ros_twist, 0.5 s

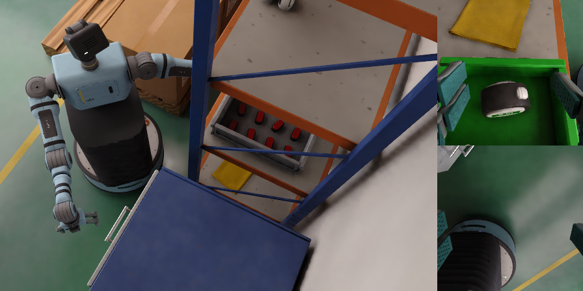R 553 -212 735, 0 0 -100, 0 -100 0, 120. L 303 594 689, 56 -51 -65, -66 -75 2, 90. Camera 1025 68 2367, -36 21 -91, 33 94 8

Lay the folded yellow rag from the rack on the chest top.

right_twist: {linear: {x: 0.000, y: 0.000, z: 0.000}, angular: {x: 0.00, y: 0.00, z: 0.00}}
right_gripper: {position: 0.120}
left_twist: {linear: {x: 0.070, y: -0.066, z: -0.006}, angular: {x: 0.56, y: 0.14, z: -0.77}}
left_gripper: {position: 0.045}
